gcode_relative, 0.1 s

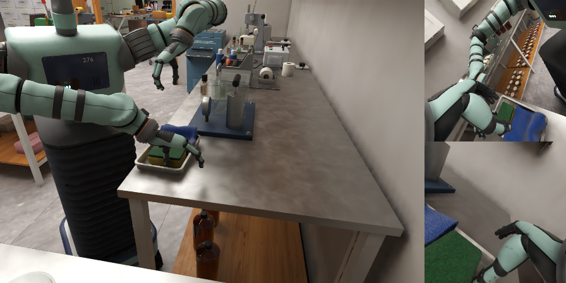R 562 137 35, 5 29 -95, 74 63 23, 81, tips 12 -10 103, 18 88 105, 3 90 106. L 392 186 197, 1 0 -100, -29 96 0, 46, tips 13 -10 105, 18 -68 105, 3 -69 105. Camera 1082 -151 427, -71 52 -48, 58 82 3

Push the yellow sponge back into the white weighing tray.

T1 G91 G1 X-1.7 Y1.3 Z-0.5
T2 G91 G1 X-0.5 Y0.1 Z0.4 A0.0 B0.0 C0.0 S46.4
